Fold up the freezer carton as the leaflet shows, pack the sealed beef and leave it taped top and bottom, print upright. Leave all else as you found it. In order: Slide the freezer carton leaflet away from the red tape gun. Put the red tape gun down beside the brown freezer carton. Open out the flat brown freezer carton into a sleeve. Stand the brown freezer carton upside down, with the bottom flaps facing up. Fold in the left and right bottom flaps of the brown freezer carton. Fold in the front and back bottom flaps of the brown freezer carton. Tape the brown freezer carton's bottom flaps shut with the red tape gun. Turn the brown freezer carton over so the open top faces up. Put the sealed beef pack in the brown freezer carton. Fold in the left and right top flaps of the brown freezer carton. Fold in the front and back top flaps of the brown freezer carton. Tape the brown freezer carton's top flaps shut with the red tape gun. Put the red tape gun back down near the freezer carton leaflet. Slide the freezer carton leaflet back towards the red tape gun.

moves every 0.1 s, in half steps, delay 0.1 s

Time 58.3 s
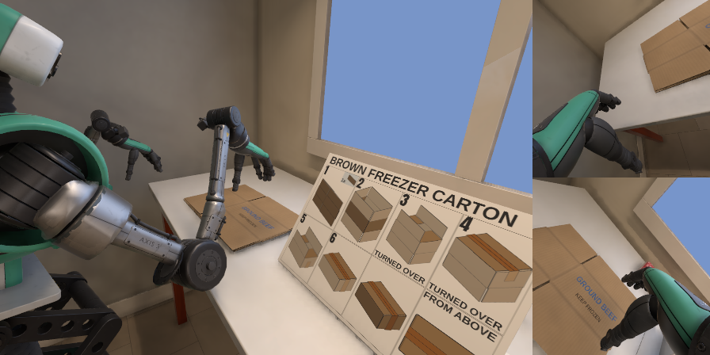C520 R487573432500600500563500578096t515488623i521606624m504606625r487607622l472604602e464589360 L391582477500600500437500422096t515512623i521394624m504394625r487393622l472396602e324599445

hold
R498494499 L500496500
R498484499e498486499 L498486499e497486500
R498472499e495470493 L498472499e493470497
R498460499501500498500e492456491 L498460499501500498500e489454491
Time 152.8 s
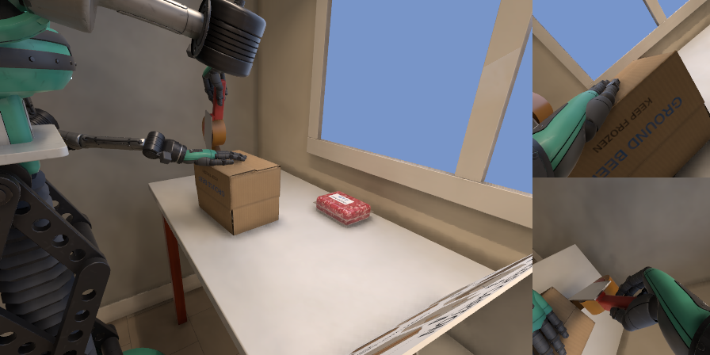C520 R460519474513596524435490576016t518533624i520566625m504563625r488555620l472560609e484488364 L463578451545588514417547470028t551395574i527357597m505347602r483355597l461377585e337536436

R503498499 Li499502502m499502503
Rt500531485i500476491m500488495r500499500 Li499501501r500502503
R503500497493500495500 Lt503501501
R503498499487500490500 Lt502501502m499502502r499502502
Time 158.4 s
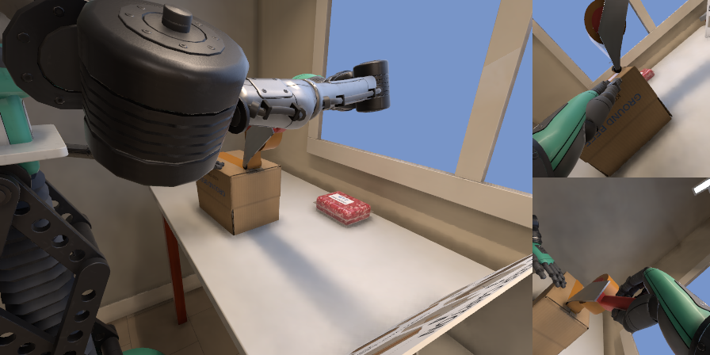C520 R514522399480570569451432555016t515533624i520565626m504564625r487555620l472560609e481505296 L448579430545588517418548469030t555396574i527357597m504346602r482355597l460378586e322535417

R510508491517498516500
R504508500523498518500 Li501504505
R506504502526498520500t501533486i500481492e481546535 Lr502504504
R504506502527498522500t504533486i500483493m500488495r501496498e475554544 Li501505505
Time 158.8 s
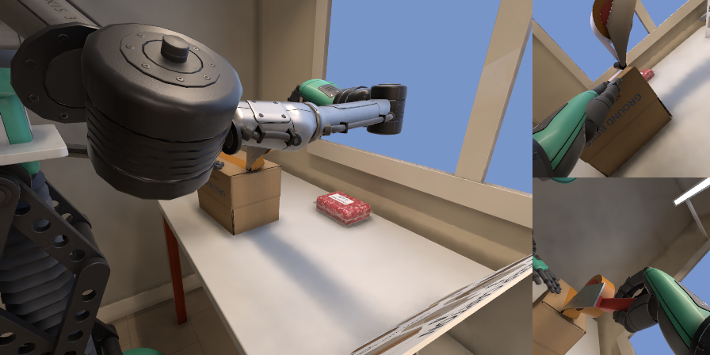C520 R516523398471557577459420543016t509531624i521561625m505564626r487556621l472560609e478512301 L448579430545588516418548469030t555396574i527357597m504347603r482356598l460378586e322535417

R504506502529498523500t507532486m500487494e475552548 Lr502504505
R501506503529498523500e477546549 Lm500504503r501503504
R501506503526498522500t510531487i498485494m500485493 Li500504504m500504503r501504504l499502502
L498518499496500509500m500504503r501503504
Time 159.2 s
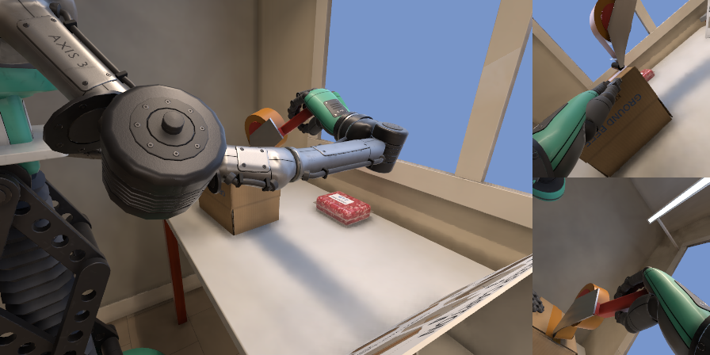C520 R516524398463535586472407526015t508532623i522560625m505565626r487557621l472560609e474521310 L448579430545588517418548469029t555396574i527357598m505347603r483356598l460378586e322535417

Lm500503502
Rt510531487i498484493 Li500504504m500502501r501503503
Lm500501500r501505505l500501502
R502498501503500503500t511532487i499483493 Li501504503m500500498
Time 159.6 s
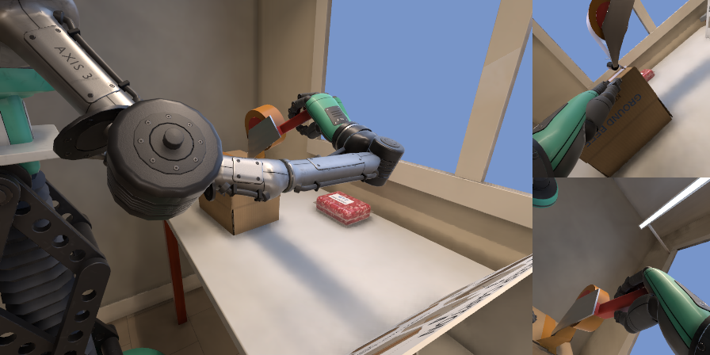C520 R516524398462531587475406523016t510532623i521561625m505564626r488556621l472560609e474521311 L448579430545588517418548469029t555396574i527357597m504347603r483356598l460378586e322535417

Re495506507 Lm501500497r501503503l500501501
R513494490491500505500e498500499 Lm501499496l500501501
R525492476480502507500e505492487 Li500506505m501499496r501503503l500501501
R532502470477504508500e508486486 Li500505505m500500497
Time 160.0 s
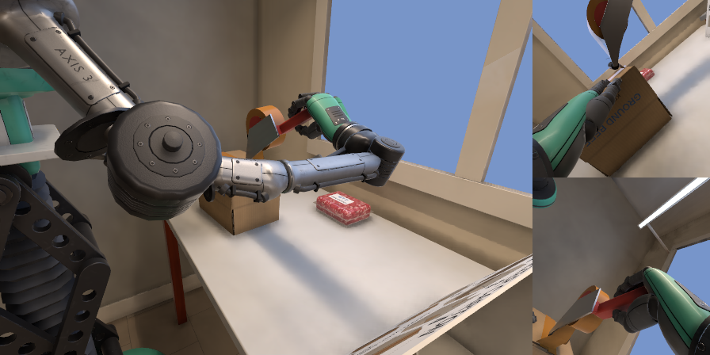C520 R517523397461535585476407527016t513532624i523562625m505564626r488554620l472560609e474521310 L448579430545588517418548469030t555396574i527356595m505346599r483354596l460377585e322535417

R525518476484502508500e507490494 Li500506507m500502502
R512528492500502511500t508531487i497481492r500499500e500504511 Li500506507m499502504r500505505
R496530509515502515500e487520525 Li500507508m499501503
R489520515517502511500e485520524 Li501506507m500501503r501505506l501502503
